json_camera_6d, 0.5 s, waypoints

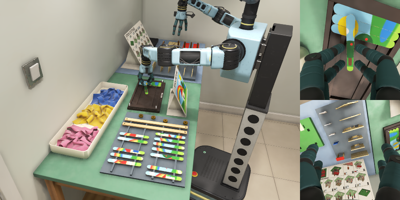R 207 -475 1576, -2 83 55, -48 48 -74, 112, tips 19 -66 131, 19 66 131, -19 66 131, -19 -66 131. L -28 -116 1491, -3 80 60, 99 -4 10, 18, tips 18 17 131, 19 -17 131, -19 -18 131, -19 17 131. Base. Camera 798, 2 -83 -56
{"right": {"position": [0.207, -0.475, 1.576], "rotation": [0.877, 0.283, -0.389, -0.480, 0.477, -0.736], "gripper": 0.112, "thumb": [0.019, -0.066, 0.131], "index": [0.019, 0.066, 0.131], "middle": [-0.019, 0.066, 0.131], "ring": [-0.019, -0.066, 0.131]}, "left": {"position": [-0.028, -0.116, 1.491], "rotation": [-0.108, -0.597, 0.795, 0.994, -0.040, 0.105], "gripper": 0.018, "thumb": [0.018, 0.017, 0.131], "index": [0.019, -0.017, 0.131], "middle": [-0.019, -0.018, 0.131], "ring": [-0.019, 0.017, 0.131]}, "base": [0.000, 0.000, 0.000]}

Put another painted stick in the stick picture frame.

{"right": {"position": [0.206, -0.474, 1.575], "rotation": [0.877, 0.284, -0.388, -0.480, 0.478, -0.735], "gripper": 0.112, "thumb": [0.019, -0.066, 0.131], "index": [0.019, 0.066, 0.131], "middle": [-0.019, 0.066, 0.131], "ring": [-0.019, -0.066, 0.131]}, "left": {"position": [-0.027, -0.091, 1.507], "rotation": [-0.107, -0.621, 0.776, 0.994, -0.044, 0.102], "gripper": 0.019, "thumb": [0.018, 0.017, 0.131], "index": [0.019, -0.018, 0.131], "middle": [-0.019, -0.018, 0.131], "ring": [-0.019, 0.018, 0.131]}, "base": [-0.001, 0.000, 0.000]}
